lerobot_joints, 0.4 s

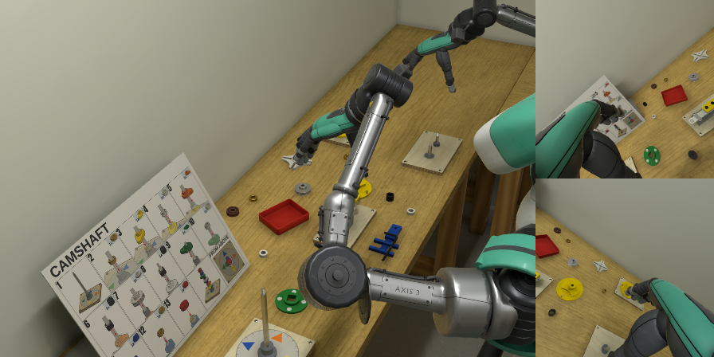R joints 22 103 19 112 98 -78 26, 467 -373 286, 0 0 -100, 100 0 0, 96, tips 15 -12 123, 21 106 124, 4 106 125, -13 107 122, -28 104 102. L joints 111 36 -54 111 75 -115 65, 460 97 332, 0 0 -100, -100 0 0, 96, tips 15 12 123, 21 -106 124, 4 -106 125, -13 -107 122, -28 -104 102. Torso joints 180. Base. Camera -58 1051 1059, 47 -67 -57, -83 -55 -4
{"right_j1.pos": 22.3, "right_j2.pos": 102.7, "right_j3.pos": 19.1, "right_j4.pos": 112.0, "right_j5.pos": 97.7, "right_j6.pos": -78.4, "right_j7.pos": 26.2, "right_grip.pos": 100, "right_thumb_x.pos": 14.9, "right_thumb_y.pos": -11.9, "right_thumb_z.pos": 123.1, "right_index_x.pos": 21.1, "right_index_y.pos": 105.6, "right_index_z.pos": 124.2, "right_middle_x.pos": 3.9, "right_middle_y.pos": 106.2, "right_middle_z.pos": 125.3, "right_ring_x.pos": -12.6, "right_ring_y.pos": 106.7, "right_ring_z.pos": 121.6, "right_little_x.pos": -28.2, "right_little_y.pos": 104.3, "right_little_z.pos": 102.2, "left_j1.pos": 111.4, "left_j2.pos": 35.8, "left_j3.pos": -53.6, "left_j4.pos": 111.4, "left_j5.pos": 75.0, "left_j6.pos": -115.2, "left_j7.pos": 65.2, "left_grip.pos": 100, "left_thumb_x.pos": 15.1, "left_thumb_y.pos": 12.0, "left_thumb_z.pos": 123.1, "left_index_x.pos": 21.1, "left_index_y.pos": -105.7, "left_index_z.pos": 124.2, "left_middle_x.pos": 4.0, "left_middle_y.pos": -106.2, "left_middle_z.pos": 125.3, "left_ring_x.pos": -12.6, "left_ring_y.pos": -106.9, "left_ring_z.pos": 121.5, "left_little_x.pos": -28.2, "left_little_y.pos": -104.4, "left_little_z.pos": 102.2, "t1.pos": 180.0, "forward.pos": 0.0, "left.pos": 0.0, "turn_left.pos": 0.0}

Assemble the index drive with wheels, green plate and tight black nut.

{"right_j1.pos": 22.9, "right_j2.pos": 102.2, "right_j3.pos": 19.0, "right_j4.pos": 112.3, "right_j5.pos": 97.4, "right_j6.pos": -78.9, "right_j7.pos": 26.3, "right_grip.pos": 100, "right_thumb_x.pos": 14.9, "right_thumb_y.pos": -11.9, "right_thumb_z.pos": 123.1, "right_index_x.pos": 21.1, "right_index_y.pos": 105.6, "right_index_z.pos": 124.3, "right_middle_x.pos": 3.9, "right_middle_y.pos": 106.2, "right_middle_z.pos": 125.3, "right_ring_x.pos": -12.6, "right_ring_y.pos": 106.7, "right_ring_z.pos": 121.6, "right_little_x.pos": -28.2, "right_little_y.pos": 104.3, "right_little_z.pos": 102.2, "left_j1.pos": 111.5, "left_j2.pos": 35.8, "left_j3.pos": -53.4, "left_j4.pos": 111.7, "left_j5.pos": 75.1, "left_j6.pos": -115.3, "left_j7.pos": 65.5, "left_grip.pos": 100, "left_thumb_x.pos": 15.1, "left_thumb_y.pos": 12.0, "left_thumb_z.pos": 123.1, "left_index_x.pos": 21.1, "left_index_y.pos": -105.7, "left_index_z.pos": 124.2, "left_middle_x.pos": 4.0, "left_middle_y.pos": -106.2, "left_middle_z.pos": 125.3, "left_ring_x.pos": -12.6, "left_ring_y.pos": -106.9, "left_ring_z.pos": 121.5, "left_little_x.pos": -28.1, "left_little_y.pos": -104.4, "left_little_z.pos": 102.2, "t1.pos": 180.1, "forward.pos": 41.9, "left.pos": 0.0, "turn_left.pos": 0.0}
